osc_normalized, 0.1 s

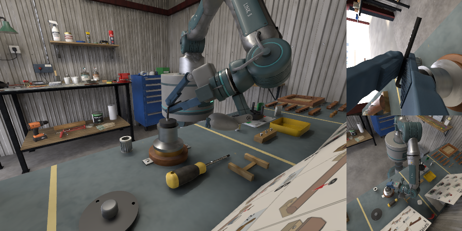R 380 -453 994, -82 -37 -44, 40 18 -90, 4. Base. Camera 709 -718 1103, -73 61 -30, 65 76 -1

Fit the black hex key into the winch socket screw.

[-0.009, -0.006, -0.005, 0.003, -0.004, 0.040, 1.00, 0.000, 0.000, 0.000]
